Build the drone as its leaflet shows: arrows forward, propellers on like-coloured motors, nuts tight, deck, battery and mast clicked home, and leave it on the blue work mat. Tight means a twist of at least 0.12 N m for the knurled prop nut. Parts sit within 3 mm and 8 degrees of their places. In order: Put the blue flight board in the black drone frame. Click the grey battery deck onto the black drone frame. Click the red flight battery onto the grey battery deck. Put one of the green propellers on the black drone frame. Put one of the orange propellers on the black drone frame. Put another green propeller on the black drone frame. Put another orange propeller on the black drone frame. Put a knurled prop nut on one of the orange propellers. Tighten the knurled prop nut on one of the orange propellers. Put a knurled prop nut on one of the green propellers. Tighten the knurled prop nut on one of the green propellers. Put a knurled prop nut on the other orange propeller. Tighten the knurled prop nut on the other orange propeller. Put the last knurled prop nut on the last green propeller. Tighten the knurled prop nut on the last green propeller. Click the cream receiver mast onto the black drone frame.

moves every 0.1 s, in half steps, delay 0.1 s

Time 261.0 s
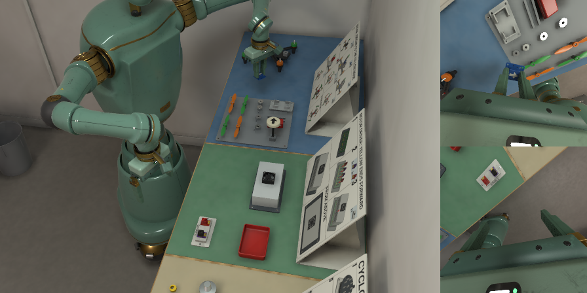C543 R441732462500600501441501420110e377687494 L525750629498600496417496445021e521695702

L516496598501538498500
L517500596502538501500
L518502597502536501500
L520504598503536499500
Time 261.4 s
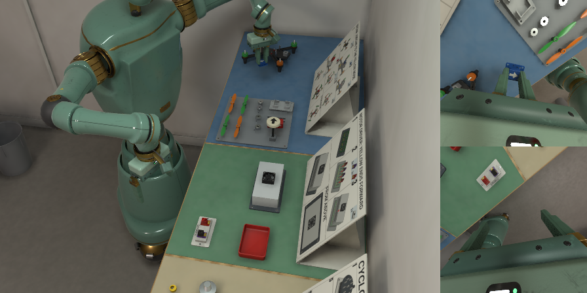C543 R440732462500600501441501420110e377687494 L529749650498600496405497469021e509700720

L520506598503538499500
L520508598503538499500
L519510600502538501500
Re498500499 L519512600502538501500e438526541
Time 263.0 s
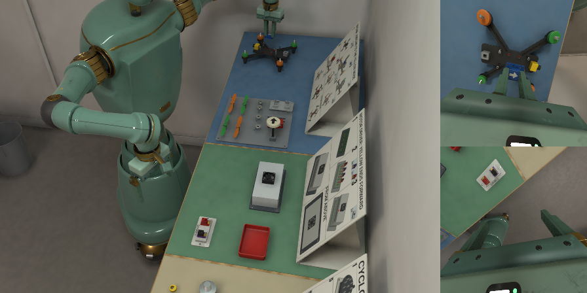C543 R441732462500600501441501420110e377687494 L543755707497600500411497545021e479714739

L500528500
L503552499
L503564499e498524496
L503562499
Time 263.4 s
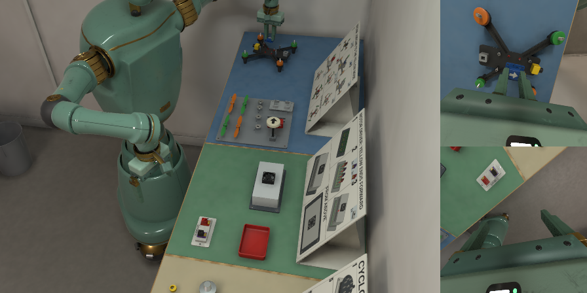C543 R441732462500600501441501420110e377687494 L543763707496600500411497545021e479716739

L501538498
hold
L497500501500502500500
hold
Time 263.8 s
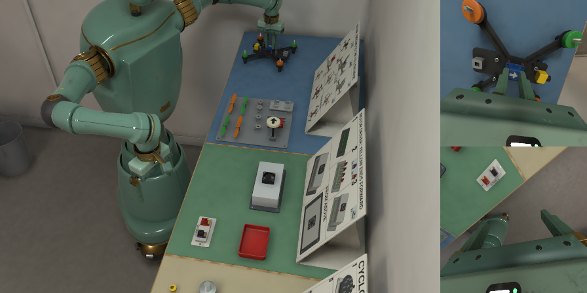C543 R441732462500600501441501420110e377687494 L544769707497600500411497545021e478718739

hold
hold
L499500502
L499502502
L499504502
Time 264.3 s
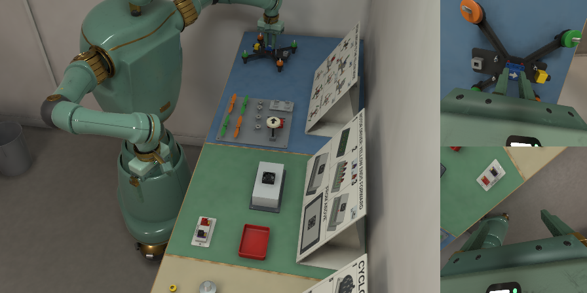C543 R441732462500600501441501420110e377687494 L544770707496600500411497545021e478718739

L500506500
L500506500
L500504500
L500504500
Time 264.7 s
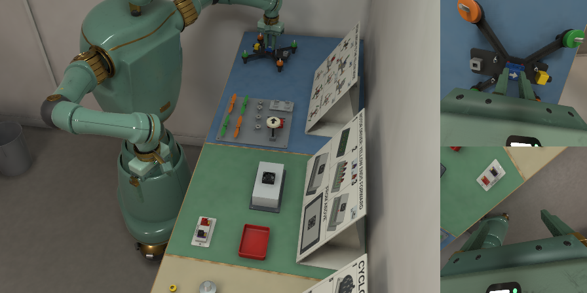C543 R441732462500600501441501420110e377687494 L544771707496600500411497545021e478718739

hold
hold
hold
L499502502
L499504502
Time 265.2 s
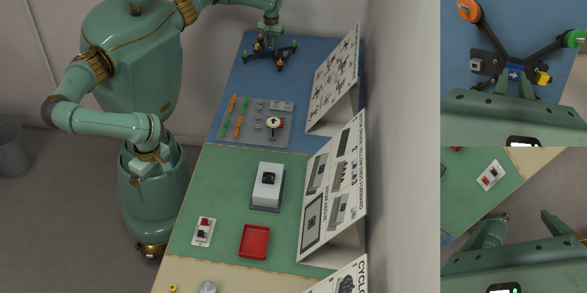C543 R441732462500600501441501420110e377687494 L544772707496600500411497545021e478718739

L500504500
L500504500
hold
L500502500
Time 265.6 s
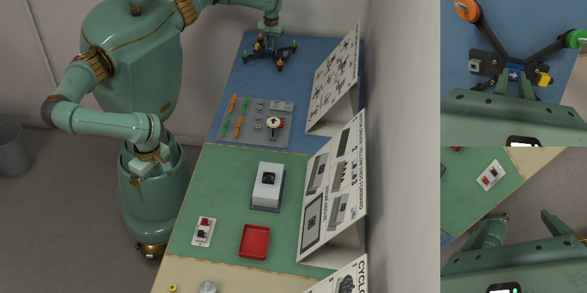C543 R440732462500600501441501420110e377687494 L544773707497600500411497545021e478718739

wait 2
L500500500500500500514
L500500500500500500510
L499498502
L497494501
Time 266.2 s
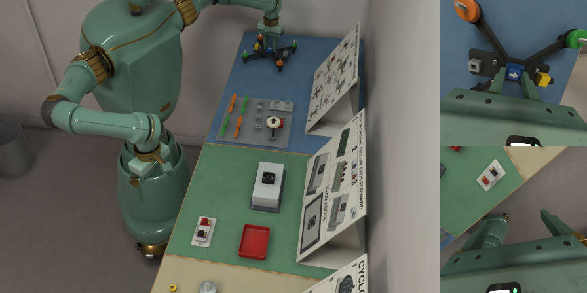C543 R441732462500600501441501420110e377687494 L544773707497600500411497545031e478718739

L498486499
L500476500
L500462500
L497454501e502492501
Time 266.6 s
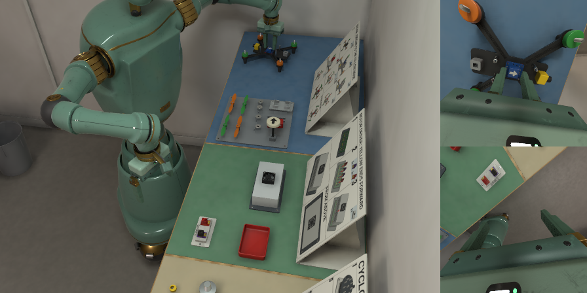C543 R441732462500600501441501420110e377687494 L544769707497600500411497545031e478717739

L497454501e502492501
L500464500e506494499
L502480501
hold
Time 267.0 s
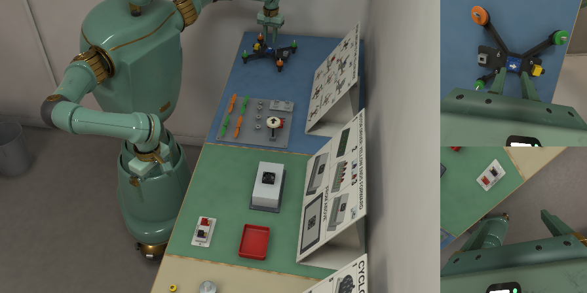C543 R440732462500600501441501420110e377687494 L543761707497600500411497545031e479716739

hold
hold
L498492485500498500500
L500486467500496500506
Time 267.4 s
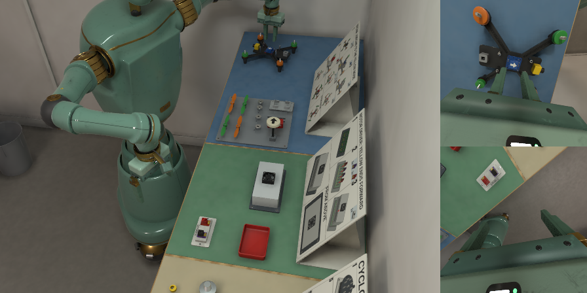C543 R441732462500600501441501420110e377687494 L544760706497600500411497545031e480715739

L501484446500496500500
L501484427500494500510
L501490413500492500500
L502498404500492500507
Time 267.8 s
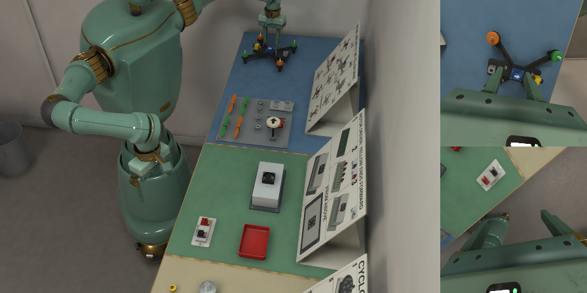C543 R441732462500600501441501420110e377687494 L544757691497600500409497541045e488710736

L503504400498492499500
L505504396497492501508
L505504396499492502500
L506504394500492500507
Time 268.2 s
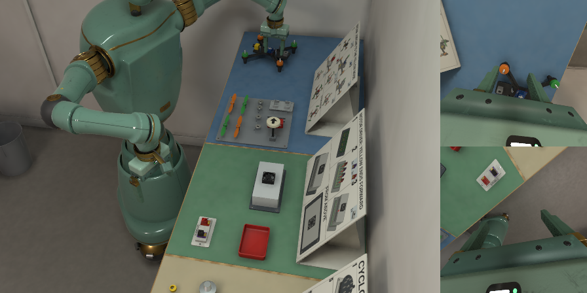C543 R441731462500600501441501420110e377687494 L545758669496600500406497535060e503703726

L505502396498492499500
L505502396498492499508e561474430
L505504399498492499500e557472422
L506504397498490499507e551472421
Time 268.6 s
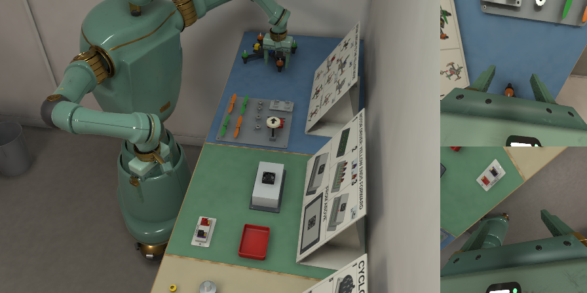C543 R441732462500600501441501420110e377687494 L546759647497600500404497529075e516698710

L505502399498490499500
L504502398498492499500
L503504400498494499500
L503510402498494499500
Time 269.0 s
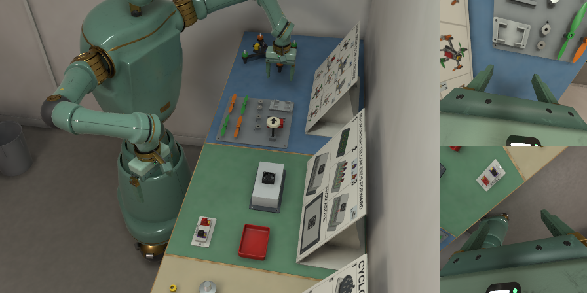C543 R441732462500600501441501420110e377687494 L546760627496600500403497524082e524694696

L505528422
L504546450498498499503
L502548478
L503540495
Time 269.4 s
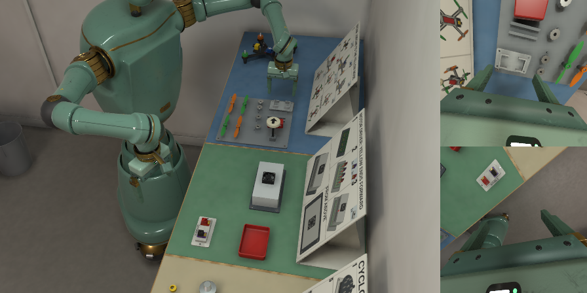C543 R441732462500600501441501420110e377687494 L547768612496600500402497521085e529697678

L502522501
L502506501
hold
hold
hold
